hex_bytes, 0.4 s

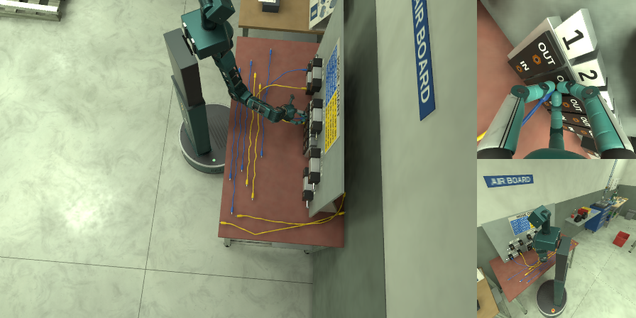R 432 2000 889, 87 49 -4, 21 -44 -87, 6, tips 0 -12 152, 9 5 151, -11 6 152. Base. Camera 2122, 3 95 30, 100 -3 0

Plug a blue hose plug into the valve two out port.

7BB7D479B800800800D558007A880184882A8017D08177FE800800800
